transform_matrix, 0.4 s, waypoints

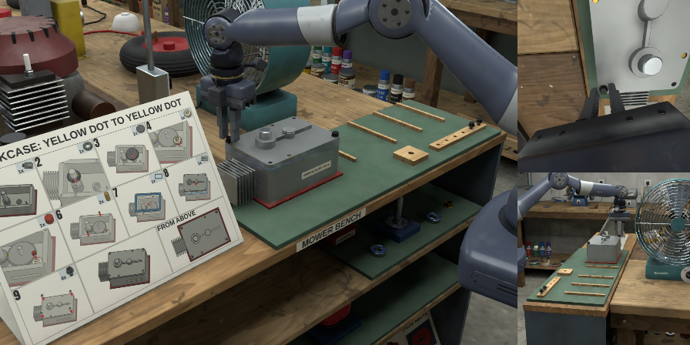R 675 158 126, -1 0 -100, -100 0 1, 20. Base. Camera -48 1046 653, 52 -71 -48, -81 -59 0
matrix: 0.003 -1.000 -0.015 0.675 -1.000 -0.003 0.003 0.158 -0.003 0.015 -1.000 0.126; gripper: 0.020
base: 0.000 0.000 0.000

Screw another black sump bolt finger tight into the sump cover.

matrix: 0.825 -0.565 -0.011 0.675 -0.565 -0.825 -0.006 0.157 -0.006 0.011 -1.000 0.126
